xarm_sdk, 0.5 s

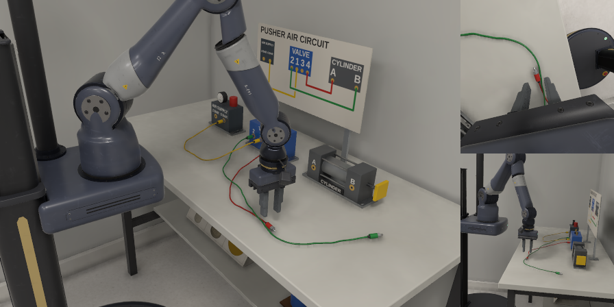R 388 -229 840, 0 0 -100, -100 2 0, 31. Base. Camera -207 -975 1460, 48 76 -44, 85 -53 1
arm.set_servo_cartesian([387.7, -229.1, 840.4, -179.8, 0.1, -91.4])
arm.set_gripper_position(236)
base.move(0.0, 0.0, 0.0)

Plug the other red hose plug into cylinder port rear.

arm.set_servo_cartesian([388.5, -227.5, 823.5, -179.9, 0.1, -92.5])
arm.set_gripper_position(144)
base.move(-0.1, 0.0, 0.0)
